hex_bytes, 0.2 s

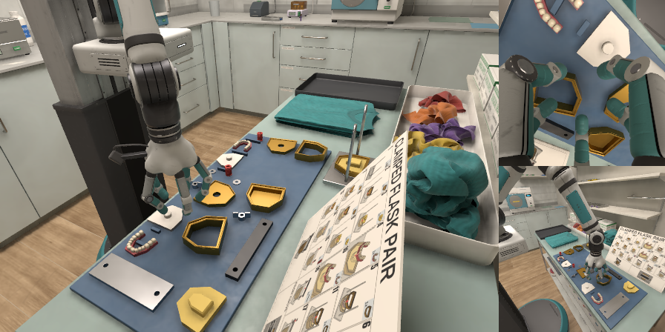R -164 399 498, 0 100 1, 68 -1 73, 65, tips 0 -41 147, 39 -12 146, 24 33 147, -24 32 146, -39 -12 147. Base. Camera 496, -2 54 84, 100 4 0

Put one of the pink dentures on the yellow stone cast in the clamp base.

8DD5CF8A77FF7F572F96C800800800800800800800800800800800800800800800800800800
